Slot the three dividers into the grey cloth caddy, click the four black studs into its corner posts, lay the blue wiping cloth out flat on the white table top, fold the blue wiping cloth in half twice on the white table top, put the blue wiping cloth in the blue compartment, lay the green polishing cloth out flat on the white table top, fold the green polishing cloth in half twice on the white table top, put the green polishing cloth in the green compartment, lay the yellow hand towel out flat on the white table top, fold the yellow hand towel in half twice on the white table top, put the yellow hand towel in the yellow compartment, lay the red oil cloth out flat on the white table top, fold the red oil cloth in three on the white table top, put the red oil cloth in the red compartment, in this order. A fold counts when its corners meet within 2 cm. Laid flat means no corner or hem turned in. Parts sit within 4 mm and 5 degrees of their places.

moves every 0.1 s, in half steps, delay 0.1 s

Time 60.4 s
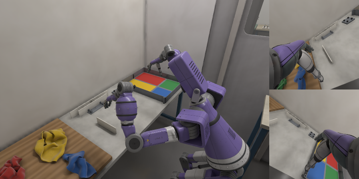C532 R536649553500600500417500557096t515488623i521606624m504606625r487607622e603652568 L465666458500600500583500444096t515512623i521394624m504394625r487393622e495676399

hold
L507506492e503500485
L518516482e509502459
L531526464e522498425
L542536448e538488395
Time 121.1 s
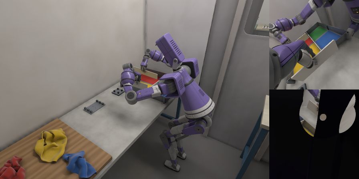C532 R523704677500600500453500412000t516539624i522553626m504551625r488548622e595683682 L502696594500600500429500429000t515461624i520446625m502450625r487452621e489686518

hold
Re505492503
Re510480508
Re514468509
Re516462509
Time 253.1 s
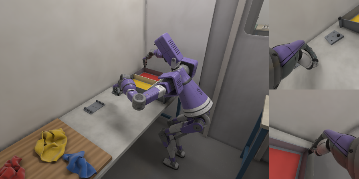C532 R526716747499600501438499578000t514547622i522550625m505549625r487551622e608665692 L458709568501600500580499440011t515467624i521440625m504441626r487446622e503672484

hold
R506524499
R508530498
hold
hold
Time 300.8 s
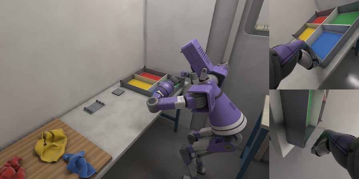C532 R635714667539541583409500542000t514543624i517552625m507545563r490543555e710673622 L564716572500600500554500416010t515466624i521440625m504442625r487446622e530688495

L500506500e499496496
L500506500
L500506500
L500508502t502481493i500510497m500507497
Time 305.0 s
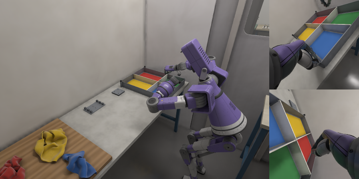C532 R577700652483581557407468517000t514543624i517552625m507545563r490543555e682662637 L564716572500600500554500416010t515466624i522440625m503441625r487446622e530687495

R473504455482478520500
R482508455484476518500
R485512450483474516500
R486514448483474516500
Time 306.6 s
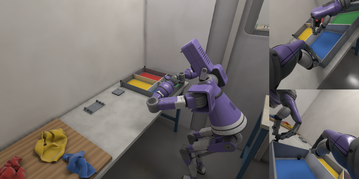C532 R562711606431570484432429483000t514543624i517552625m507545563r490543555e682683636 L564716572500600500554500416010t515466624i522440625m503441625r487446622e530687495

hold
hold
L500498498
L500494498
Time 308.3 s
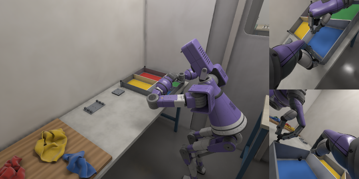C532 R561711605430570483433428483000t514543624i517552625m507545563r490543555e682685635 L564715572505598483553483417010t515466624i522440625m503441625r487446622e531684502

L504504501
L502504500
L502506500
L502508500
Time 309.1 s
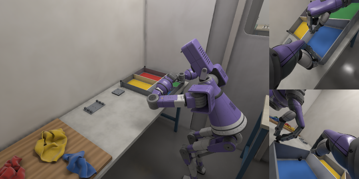C532 R561711605430570483433428483000t514543624i517552625m507545563r490543555e682685635 L565717573505599483553484417010t515466624i522441625m504441625r487446622e531685502

Lt503474489
hold
L500506500t503478491i500513495m501510496
Lt502483494i500511496m501508496
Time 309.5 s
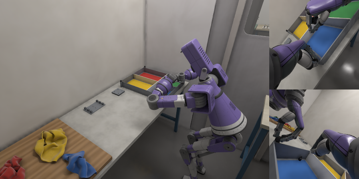C532 R561711605430570483433428483000t514543624i517552625m507545563r490543555e682685635 L565718573505598483553483417009t515465624i520440625m503441625r487446622e531686502

hold
L500504500
L500508500
L502506500504500501500
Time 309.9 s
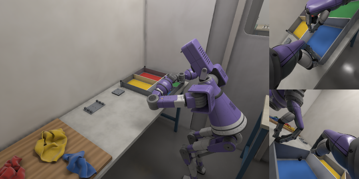C532 R561711605430570483433428483000t514543624i517552625m507545563r490543555e682685635 L565719573505598483553483417010t515466624i521440625m503441625r487446622e531686501

L502506498511500504500t502481493
L502506498513500503500t503479492i499513495m501510496
L502506498515500503500t503476490i499515494
L502506498515500503500t503475490i499516494m502511495
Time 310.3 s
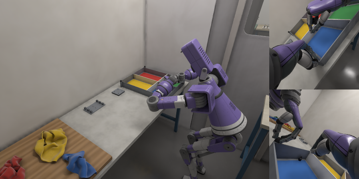C532 R561711605430569483433428483000t514543624i517552625m507545563r490543555e682685635 L565719572503600491554491416009t514465624i521440625m503441625r487446622e531687499

L502508498513500503500
L502510500509500504500
L502514500
L502518500502502500500
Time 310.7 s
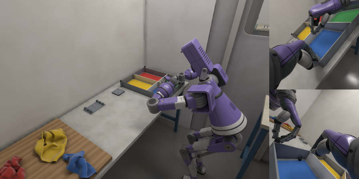C532 R561711605430570483433428483000t514543624i517552625m507545563r490543555e682685635 L565719572500600499554499416010t515465623i521440625m504440626r487446622e531689495

L502522500
L502524502t504475489i500516494m500510496
L502528502
L504530501
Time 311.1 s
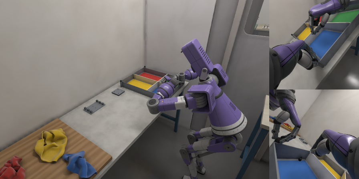C532 R562711605430569483433428483000t514543624i517552625m507545563r490543555e682685635 L565720572500600500553500415010t515465623i522440625m504440625r487446622e531690494

L504530501
hold
L504526499498500498500
hold
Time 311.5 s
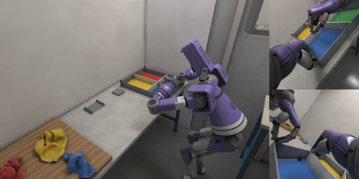C532 R562711605430569483433428483000t514543624i517552625m507545563r490543555e682685635 L565720572499600501553501416009t515465623i523442625m503440625r487446622e531691494

hold
L502524500
L502522500
L502520500
L502516500
L500512500e499498496
L500508500
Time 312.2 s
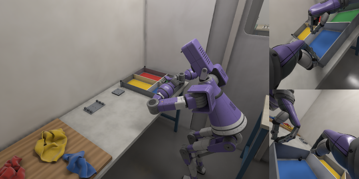C532 R562711605430569483433428483000t514543624i517552625m507545563r490543555e682685635 L565720572499600501554501416009t515465623i523442625m503440625r487446622e531690494

L500506500
L500502500
L500500500
L500500500
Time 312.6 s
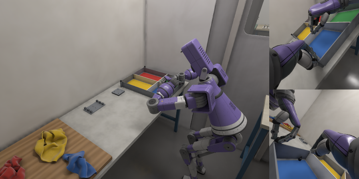C532 R561711605430569483433428483000t514543624i517552625m507545563r490543555e682685635 L565720572500600500553500415009t515465623i523441625m503440626r487446622e531689494

L500498500
Lt502482494i498510496m501509497
Lt501483494
hold
Lm501508497
L500498500
L500496500
L500494500t502481493m501509496
Lt502478491i498512495m501510496
L500492500t502476490i498514495
Lt503474489i498514494m502511495
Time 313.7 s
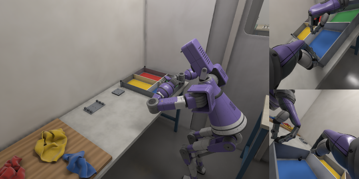C532 R561711605430570483433428483000t514543624i517552625m507545563r490543555e682685635 L565720572500600499553499415009t515465624i522441625m503440626r487446622e531689495

L500494500t502478491i498513495m502510496
L500498500t501483494i498510496m501509496
L500498500
hold
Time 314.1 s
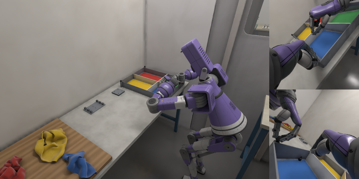C532 R561711605430570483433428483000t514543624i517552625m507545563r490543555e682685635 L565718572500600500553500415010t515465624i522441625m503439626r487446622e531688495

hold
hold
L500498500
L500494500
L500492500
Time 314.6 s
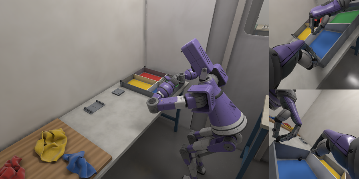C532 R561711605430570483433428483000t514543624i517552625m507545563r490543555e682685635 L565718572500600500553500415010t515465624i522441625m503440626r487446622e531688495

L500494500
L500496500
hold
hold
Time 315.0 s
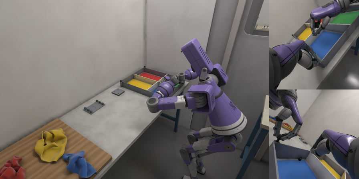C532 R561711605430569483433428483000t514543624i517552625m507545563r490543555e682685635 L565717572500600500553500415010t515465624i522441625m503440626r487446622e530688495

hold
L500504500
L500510500
L498512500
L500510500
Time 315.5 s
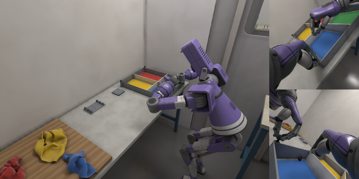C532 R561711605430570483433428483000t514543624i517552625m507545563r490543555e682685635 L565718572500600500553500415010t515465624i522441625m503440626r487446622e531688495

L502508500504500501500
L502508498507500505500
L500508498507500505500
L500508498505500503500
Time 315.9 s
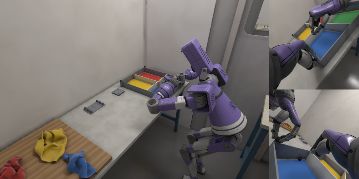C532 R561711605430569483433428483000t514543624i517552625m507545563r490543555e682685635 L565719572498600502553503416010t515465624i522441625m503440626r487446622e531690494

L500510500502500502500t500481493
L500512500t501479492i498512496m502510496
L500514500t501476490i498513495
L500518500t501475489i498514494m502511495
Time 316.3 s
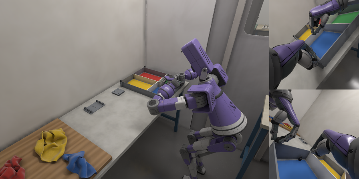C532 R562711605430569483433428483000t514543624i517552625m507545563r490543555e682685635 L565720572497600505553506416009t515465624i522441625m503440625r487446622e531691493

L500522498
L500526498t503475490m501511496
L500528498
L500530498498500498500
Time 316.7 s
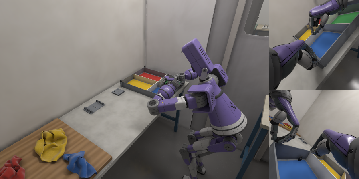C532 R562711605430569483433428483000t514543624i517552625m507545563r490543555e682685635 L565721572496600506553507416009t514464623i521441625m503439625r487446622e531691493

L500532498
L499534496
L499536496
hold
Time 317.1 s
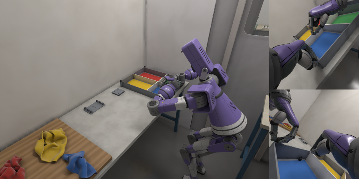C532 R562711605430569483433428483000t514543624i517552625m507545563r490543555e682685635 L565721572496600507553508416009t514464623i520441624m503439626r487446622e531692492

hold
L499532496
L498530498
L498524498
L498520498e500500498
L496516499
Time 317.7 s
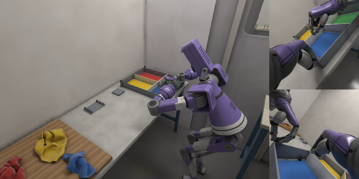C532 R562711605430569483433428483000t514543624i517552625m507545563r490543555e682685635 L565721572496600507553508416009t514465623i520441624m503439626r487446622e531692492

L496512499
L496508501
L496504501
L498502502
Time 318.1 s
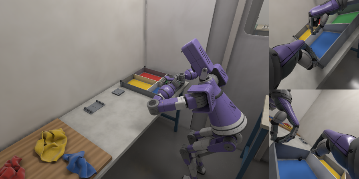C532 R562711605430569483433428483000t514543624i517552625m507545563r490543555e682685635 L565721572497600506553507415010t515465623i520441624m503439626r487446622e531691493

L498500502
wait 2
L498498500
L496496501
L496494501
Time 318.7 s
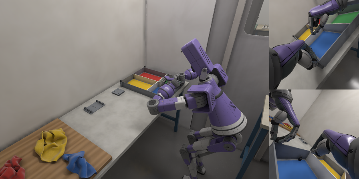C532 R561711605430569483433428483000t514543624i517552625m507545563r490543555e682685635 L565720572497600505553506415010t515465624i520441624m503439626r487446622e531691493

L496492501
hold
hold
L498496502
L500500502
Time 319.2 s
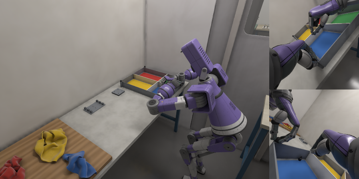C532 R561711605430569483433428483000t514543624i517552625m507545563r490543555e682685635 L565720572497600505553505415010t515465624i520441624m503439626r487446622e531690493

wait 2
Lt501486496i500507498m501506498
Lt500499500i500500501m500501500
Lt500501500i500499500m500499500r500499500
Lt500501500i500498500m500498500r500498500
Lt500501499i500498499m500498499r500497500
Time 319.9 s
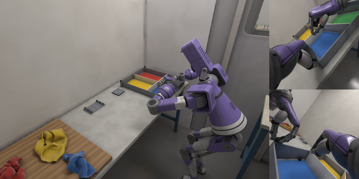C532 R561711605430569483433428483000t514543624i517552625m507545563r490543555e682685635 L565720573497600505553506416013t515468624i521440625m503438627r487446622e531691493

Lt500502499i500497499m500497499r500496500
Lt500508499i500491500m500492499r500492499
Lt500508500i500492501m501493499r500487500
Lt500506501i500495501m501496500r500490500
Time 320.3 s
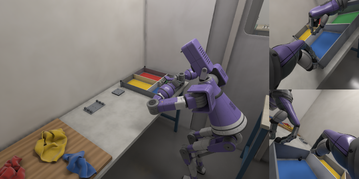C532 R561711605430570483433428483000t514543624i517552625m507545563r490543555e682685635 L565720573497600505553506416024t515472623i521434624m503432626r487439621e531691493

Lr500493500
hold
Lt501499500
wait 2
L500494500
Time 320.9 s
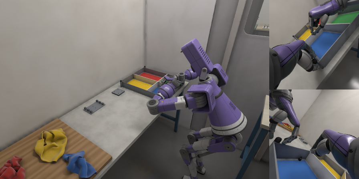C532 R561711605430570483433428483000t514543624i517552625m507545563r490543555e682685635 L565720573497600505553506416030t515476624i521431625m504430626r487430621e531691493

L498484500
L497476503
L495470505498496498500
L485464507495490497500
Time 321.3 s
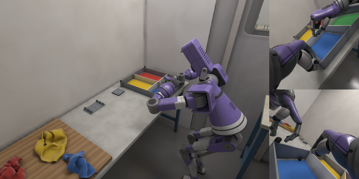C532 R561711605430569483433428483000t514543624i517552625m507545563r490543555e682685635 L565716573497600505554506416030t515476624i521431625m504430626r487430621e531689494

L475464510493488495500
L477470507495488495500
L483476506495490497500e496476511
L492486502
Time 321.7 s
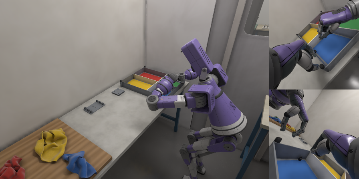C532 R561711605430570483433428483000t514543624i517552625m507545563r490543555e682685635 L561709574500600501561500421030t515476624i521431625m504430626r487430621e530684498

hold
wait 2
Lt500501500i500498501m500501499
Lt499509501i499489502m501509494r501505498
Lt499522502i497477502m501522477r501519486
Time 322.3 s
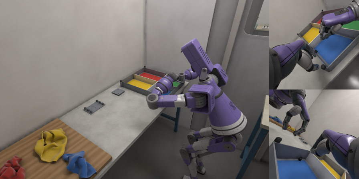C532 R561711605430570483433428483000t514543624i517552625m507545563r490543555e682685635 L560708575500600500562500421030t515476624i521430625m504430626r487430621e530682499

Lt500529500i495470498m502522463r502529466
Lt501528497i496475496m503516459r502523456
Lm502505473r502510465
Lm500502490r501501479
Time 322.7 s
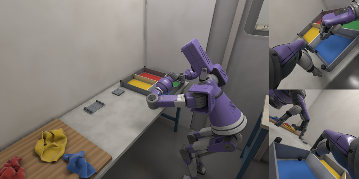C532 R561711605430570483433428483000t514543624i517552625m507545563r490543555e682685635 L560708574500600500562500421061t515504625i516400625m506455588r489459588e530682498

Li499499500m500500495
Lr500500495
Lt500496501i500505501
R503496512497502497500 L495500507498498502500
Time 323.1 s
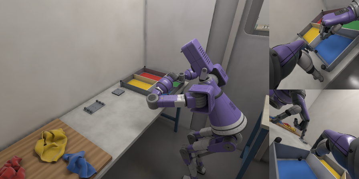C532 R561711605430570483433428483000t514543624i517552625m507545563r490543555e682685635 L560708574500600500562500421072t515512623i515394624m506456575r490460567e530682498

R506494527496504493500 L492500518495496507500t500494501i500505501
R511492539498506490500 L490500527492496510500t500492501i500508501
R512490543497506488500 L489500531490494510500t500493501e505470540
R512488544495506487500 L487498536492494510500t500494500i500506500e507460539
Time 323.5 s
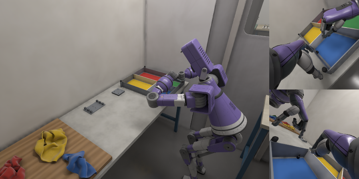C532 R563710610433572484429431486000t514543624i517552625m507545563r490543555e683679636 L558708578496600496563500423061t515505624i515402625m506456574r490460566e531681503

R514488544495508487500 L487498534492494510500t500491500i500508500e508464537
R515488542497508488500 L487502534492494510500t500489500i500511500e510468537
R515490542497506488500 L489504531492494510500t500496500i500501500e512470536
R516490544495506487500 L487504532492494510500t500493500i500507500m500500499r500500499
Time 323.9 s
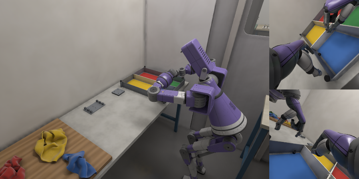C532 R566708620439578485422437492000t514543624i517552625m507545563r490543555e685668636 L555708585489599489567499426045t515495625i515413626m506456574r490460566e532673512

R520490553495508485500e507454494 L485510536489494513500t500499500i500503500m500500501r500499500e520478543
R524490562496510482500e511464493 L484514538487492515500t500493500i500509500m500500501r500499500e523474548
R524492562494512483500 L484518536487492515500t500490500i500511500r500500501
R523492558491512486500e517502494 L483524535487492513500t500490500i500512500
